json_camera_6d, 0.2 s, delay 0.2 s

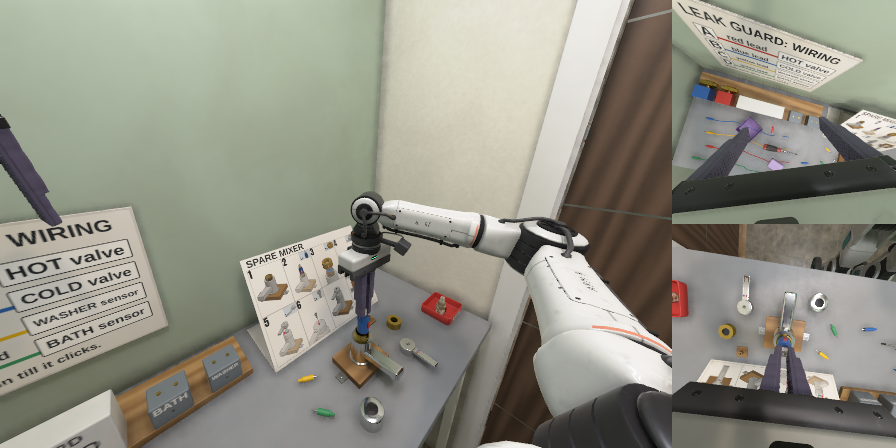R 67 210 553, 0 94 33, -75 22 -63, 10. L -398 21 232, -16 80 57, 42 -47 78, 128. Base. Camera 555, 0 -94 -33
{"right": {"position": [0.067, 0.210, 0.553], "rotation": [0.666, 0.246, -0.704, -0.746, 0.222, -0.628], "gripper": 0.010}, "left": {"position": [-0.398, 0.021, 0.232], "rotation": [-0.894, -0.365, 0.261, 0.419, -0.471, 0.776], "gripper": 0.128}, "base": [0.000, 0.000, 0.000]}

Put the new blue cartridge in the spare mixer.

{"right": {"position": [0.066, 0.210, 0.554], "rotation": [0.673, 0.244, -0.699, -0.740, 0.225, -0.634], "gripper": 0.000}, "left": {"position": [-0.398, 0.021, 0.232], "rotation": [-0.894, -0.365, 0.261, 0.419, -0.471, 0.776], "gripper": 0.128}, "base": [0.000, 0.000, 0.000]}
